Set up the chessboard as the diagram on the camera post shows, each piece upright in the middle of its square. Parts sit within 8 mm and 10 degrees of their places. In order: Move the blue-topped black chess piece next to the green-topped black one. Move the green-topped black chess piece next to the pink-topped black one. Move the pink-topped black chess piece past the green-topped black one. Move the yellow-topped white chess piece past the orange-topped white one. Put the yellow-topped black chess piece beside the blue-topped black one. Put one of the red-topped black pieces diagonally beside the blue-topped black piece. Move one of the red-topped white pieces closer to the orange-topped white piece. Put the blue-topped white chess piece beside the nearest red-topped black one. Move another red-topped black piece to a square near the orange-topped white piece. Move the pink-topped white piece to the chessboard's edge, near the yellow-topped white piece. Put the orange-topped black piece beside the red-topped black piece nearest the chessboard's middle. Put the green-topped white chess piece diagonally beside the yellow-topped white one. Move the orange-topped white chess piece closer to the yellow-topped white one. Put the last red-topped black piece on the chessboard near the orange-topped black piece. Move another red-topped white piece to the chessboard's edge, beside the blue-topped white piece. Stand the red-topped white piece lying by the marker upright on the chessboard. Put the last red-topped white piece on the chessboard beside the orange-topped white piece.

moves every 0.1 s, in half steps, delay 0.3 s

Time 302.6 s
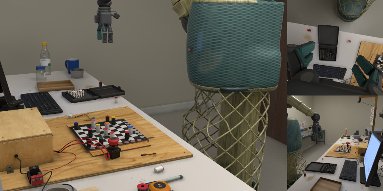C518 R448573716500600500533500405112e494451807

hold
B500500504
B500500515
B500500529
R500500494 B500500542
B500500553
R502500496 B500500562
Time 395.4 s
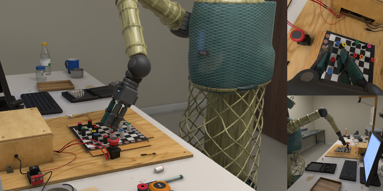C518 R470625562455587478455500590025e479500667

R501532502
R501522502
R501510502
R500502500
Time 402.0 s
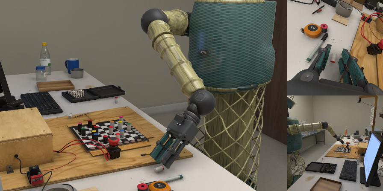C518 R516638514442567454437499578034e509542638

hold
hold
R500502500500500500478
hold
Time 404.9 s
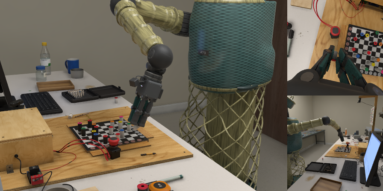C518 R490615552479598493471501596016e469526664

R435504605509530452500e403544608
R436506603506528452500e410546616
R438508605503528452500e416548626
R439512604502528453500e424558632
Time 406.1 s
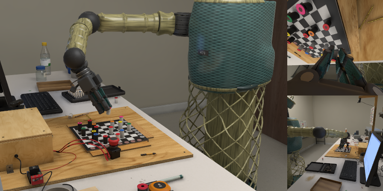C518 R458624602552585490519500598016e426551726

R502500499
R502512499
R503526497
R502538499
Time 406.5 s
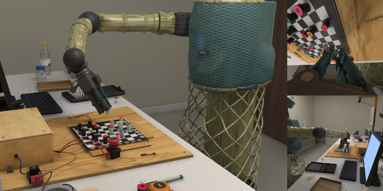C518 R458624602552585490519500598016e426551726

R500540500e499524496
R501534502
R500522500
R500510500
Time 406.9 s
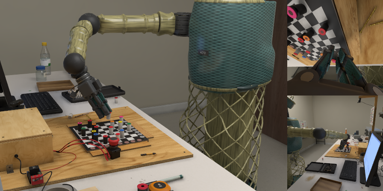C518 R459631602552585490519500598016e426555725

R500506500500500500510
R500502500500500500507
hold
hold
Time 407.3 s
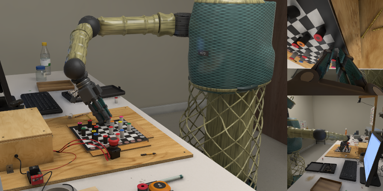C518 R459635602552585490519500598016e426556724

hold
R502490499
R500480500
R500464500
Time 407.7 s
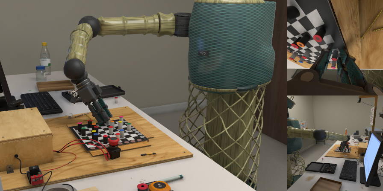C518 R459635602552585490519500598023e426556724

R501454502
R502456514501502504500e495476518
R504462531504504510503e492472533
R502462554505508517503
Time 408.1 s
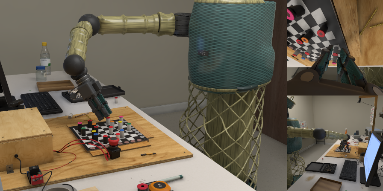C518 R458628602552585490519500598023e426552725

R503466577507512526500
R503474598509516532500
R505494612512518535500e496444581
R506504617514518538500e499452575
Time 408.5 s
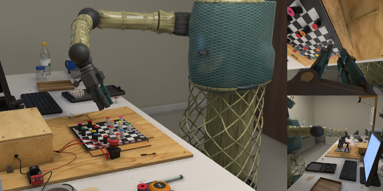C518 R459620613539591490526500597026e424542737

R506506617517518538500e503456561
R506504617519520537500e505458554
R505502618519520537500e507464547
R506498617520518535500e507466539
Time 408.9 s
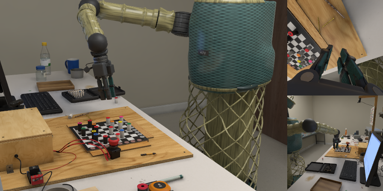C518 R460620639511599495539500592026e423531754

R508502615523520536500e507472523
R508524613526520536500e502484506
R508544610526518533500e501498489
R506546598525516529500e498504483
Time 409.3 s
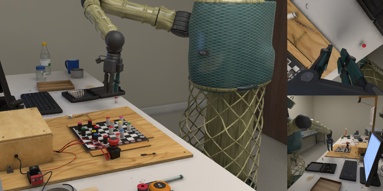C518 R461620665484598508553501585026e425524764

R506538585521516524500e499506480
R506526561517512517500e499506480
R503514537512506511500
R502506517508504506500
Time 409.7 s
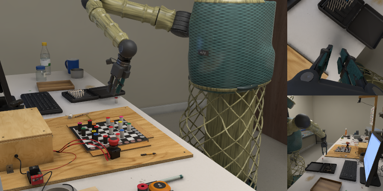C518 R462630687466590527563501578026e425525763

hold
hold
R500514500
R499526498
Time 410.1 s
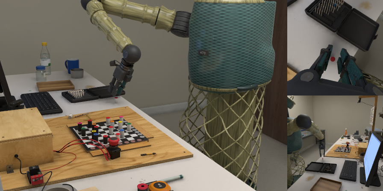C518 R462631692462587533566500575026e425525761

R499526498
R500518497
R502508499
hold
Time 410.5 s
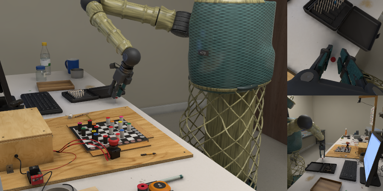C518 R462636691462587533566500575026e424527758

R501500502500500500486
hold
hold
hold
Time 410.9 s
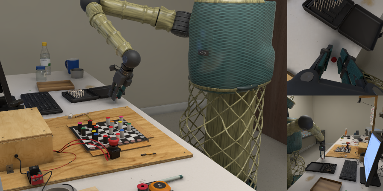C518 R462637691462586533566500575022e424527758

R502498499
R502492499500500500495e498502507
R500482500
R500470500
R500462500
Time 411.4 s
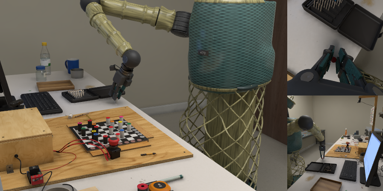C518 R462636691462587533566500575016e424527758

R502466499
R502478499500500500500
R500488500e501500507
hold
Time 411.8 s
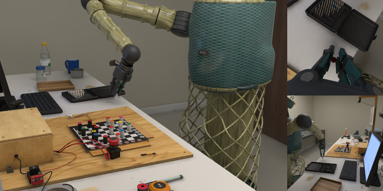C518 R462629691463587533566500575016e425524761

hold
hold
R501484483500494500500
R498466464500488500500
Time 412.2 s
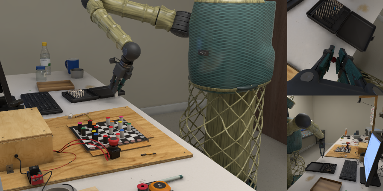C518 R462628692463587533566500575016e425523762

R497450439500480500500e509468465
R497444415500472500500e512464450
R496454392500464500500e513466430
R494468378500458500500e515472420
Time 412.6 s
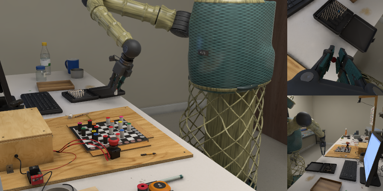C518 R462621684460587529559500581016e426519758

R492484372498456501500e517484416
R493496371498456501500e515492420
R494502372497454500500e516498425
R496500371497454500500e516500430
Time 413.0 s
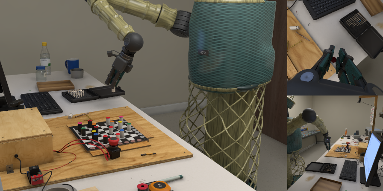C518 R461614658453587517532499595016e430513740

R496500371497454500500e516504436
R496502371497454500500e517508437
R493504371497456500500e518510439
R496508374497456500500e517516440
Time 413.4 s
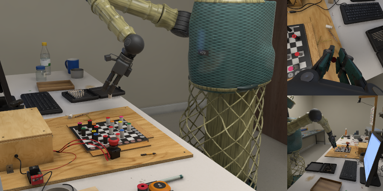C518 R460614626450587498495499600016e434513723

R496522386497460500500e514526446
R498532406497466500500e512530453
R497530433497474500500e506526468
R497516457497484500500e503516482
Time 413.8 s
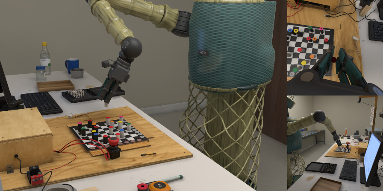C518 R459616602453587485468499595016e438516709

R499506480497492500500
R500502494
hold
hold
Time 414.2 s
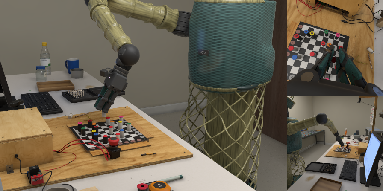C518 R458620592455587478456500590016e439520704

R500514503
R498528504
R498540501e499522490
R500542500e498526491
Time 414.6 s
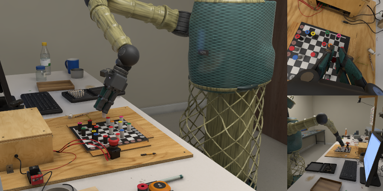C518 R458621592455587478455500590016e439520704

R500534500e498520494
R500520500e499512496
R501512502e499508498
R500506500500500500510
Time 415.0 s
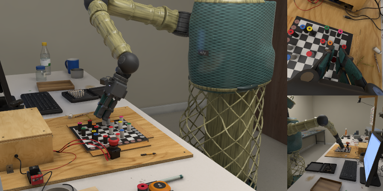C518 R458630592455587478455500590016e439525702

R500502500500500500505
hold
hold
hold
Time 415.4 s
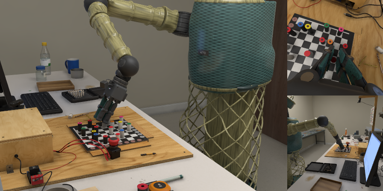C518 R458631592455587478456500590025e439526702

R500494500
R500486500
R502478499
R503472500
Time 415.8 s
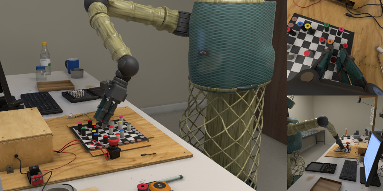C518 R458631592455587478455500590021e439526702

R508472506e499486508
R516472512500500500540e499488508
R528462520500500500540e501476513
R541446528500500500540e501464520
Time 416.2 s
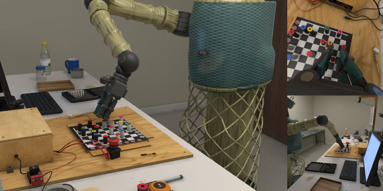C518 R459626592455587478455500590021e439522703

R554430538501500502540e506454522
R561422542501500502540e507448523
R562420544502500499538e510446523
R562422544e511446525
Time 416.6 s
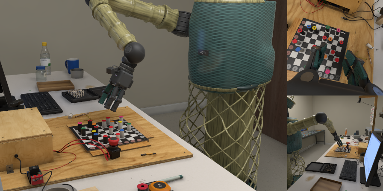C518 R467614599455586477455500589074e439515707

R555428539e513452521
R547438533e512460516
R535456522e509472511
R522474516
